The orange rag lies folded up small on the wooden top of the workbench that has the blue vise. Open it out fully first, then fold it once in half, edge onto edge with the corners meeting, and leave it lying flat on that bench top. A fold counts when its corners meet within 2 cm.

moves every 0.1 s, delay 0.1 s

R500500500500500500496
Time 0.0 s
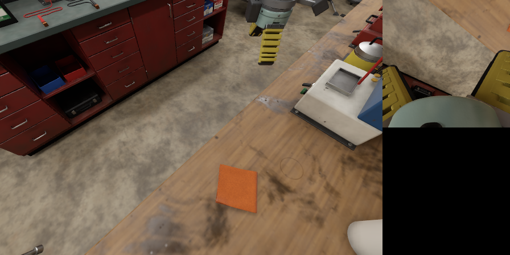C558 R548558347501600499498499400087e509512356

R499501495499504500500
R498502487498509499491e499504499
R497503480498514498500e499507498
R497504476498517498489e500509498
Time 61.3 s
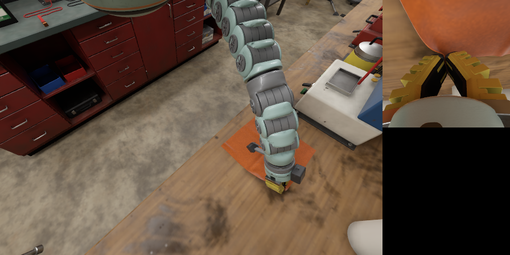C558 R569618276534588468569500573000e539551326

hold
hold
hold
hold
hold
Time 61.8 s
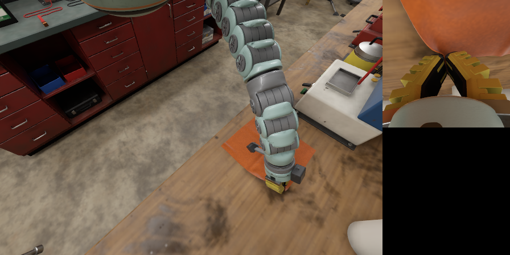C558 R569618276534588468569500573000e539551326

hold
hold
hold
hold
hold
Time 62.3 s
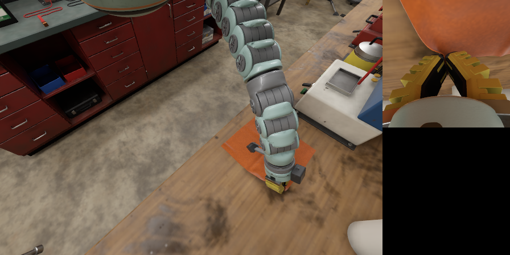C558 R569618276534588468569500573000e539551326

hold
hold
hold
hold
hold
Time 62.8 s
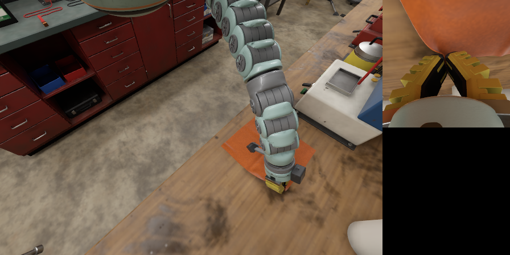C558 R569618276534588468569500573000e539551326

hold
hold
hold
hold
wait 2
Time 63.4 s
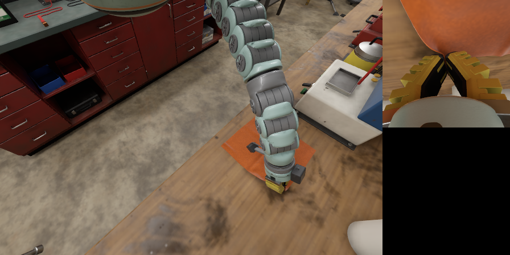C558 R569618276534588468569500573000e539551326

hold
hold
hold
hold
hold
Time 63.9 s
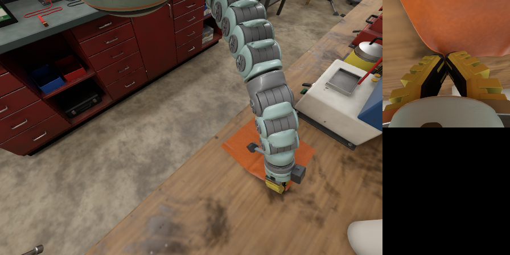C558 R569618276534588468569500573000e539551326

hold
hold
hold
hold
hold
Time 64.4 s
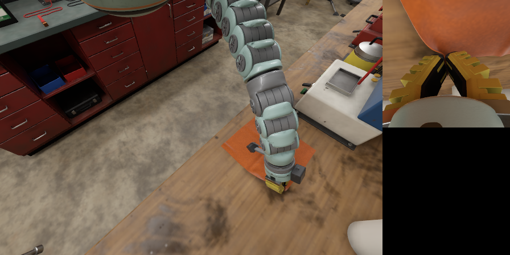C558 R569618276534588468569500573000e539551326

hold
hold
hold
hold
hold
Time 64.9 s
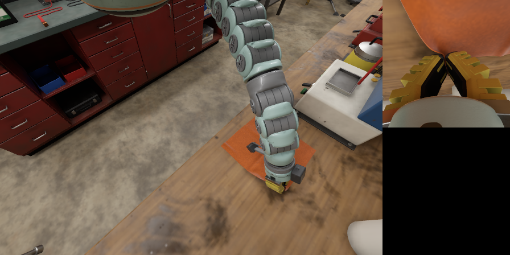C558 R569618276534588468569500573000e539551326

hold
hold
hold
hold
hold
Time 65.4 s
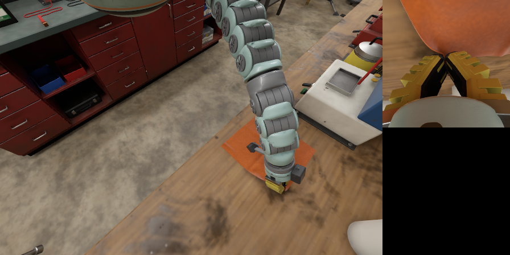C558 R569618276534588468569500573000e539551326

hold
hold
hold
hold
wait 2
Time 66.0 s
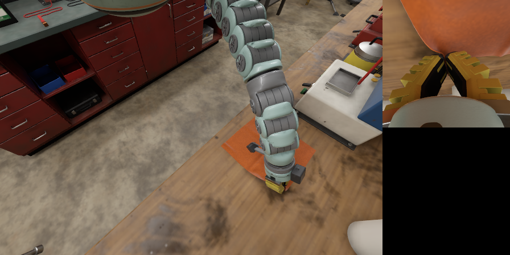C558 R569618276534588468569500573000e539551326

hold
R500498505500493500500
R501497511501485501500
R500496513501481502500e488496498
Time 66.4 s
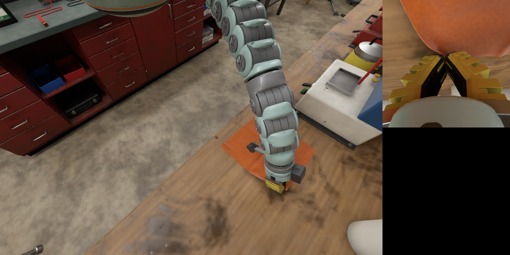C558 R569618276535588469566500575000e539550325

R501495512501481502500
R499496512501481501500
R499497512501481501500
R496498513501481501500
